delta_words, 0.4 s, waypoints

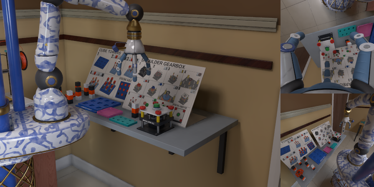R -24 311 1339, 0 100 0, -5 0 100, 128, tips 0 -72 147, 62 36 147, -62 36 147. Base. Camera 583, 0 28 96, 100 0 0

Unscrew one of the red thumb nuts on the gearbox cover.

R right 35 down 11 away 14 cw 51 close 25t500510500i486492500m514492500 B500500500
